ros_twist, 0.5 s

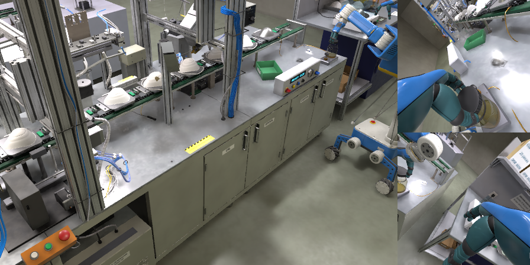R 420 -297 323, 0 0 -100, 100 0 0, 96, tips 15 -12 123, 21 106 124, 4 106 125. L 559 67 165, 0 0 -100, 27 -96 0, 61, tips 15 -9 125, 21 -85 126, 4 -84 125. Base. Camera -1034 2515 1281, 65 -47 -59, -59 -81 0

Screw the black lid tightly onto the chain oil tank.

right_twist: {linear: {x: 0.000, y: 0.000, z: 0.000}, angular: {x: 0.00, y: 0.00, z: 0.00}}
right_gripper: {position: 0.096}
right_thumb: {thumb_x: 0.000, thumb_y: 0.000, thumb_z: 0.000}
right_index: {index_x: 0.000, index_y: 0.000, index_z: 0.000}
right_middle: {middle_x: 0.000, middle_y: 0.000, middle_z: 0.000}
left_twist: {linear: {x: -0.011, y: -0.008, z: -0.024}, angular: {x: 0.00, y: 0.00, z: 0.00}}
left_gripper: {position: 0.046}
left_thumb: {thumb_x: 0.000, thumb_y: 0.000, thumb_z: 0.000}
left_index: {index_x: 0.000, index_y: 0.000, index_z: 0.000}
left_middle: {middle_x: 0.000, middle_y: 0.000, middle_z: 0.000}
cmd_vel: {linear: {x: 0.000, y: 0.000}, angular: {z: 0.000}}
